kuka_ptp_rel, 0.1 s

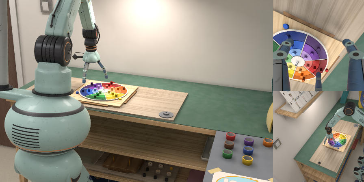R joints -9 36 102 -2 33 17, 478 79 80, 0 0 -100, 99 -10 0, 142, tips 0 -81 147, 69 40 147, -69 40 147. Torso joints 266. Base. Camera -1238 -747 734, 89 29 -36, 32 -95 2

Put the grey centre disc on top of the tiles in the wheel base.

PTP_REL {A1 0.87, A2 -0.51, A3 0.89, A4 0.22, A5 -0.40, A6 -1.03}
GRIP(122.6)
